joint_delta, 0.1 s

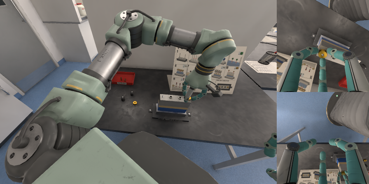R joints 94 46 -59 134 -121 145 126, 326 -205 1032, 0 0 -100, 0 100 0, 41, tips 0 -29 146, 24 14 146, -24 14 146. L joints 110 18 -103 95 -102 99 -142, 488 45 967, 0 1 -100, -99 10 0, 28, tips 0 22 147, 20 -11 147, -19 -11 147. Torso joints 296. Base. Head 37 46. Camera 91 47 1332, 55 42 -72, 60 -80 0

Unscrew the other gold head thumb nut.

R500500500500500500500501t500500500i500500500m500500500 L499499501497499502527490t500494500i496502500m504503500 B500500500 E500500
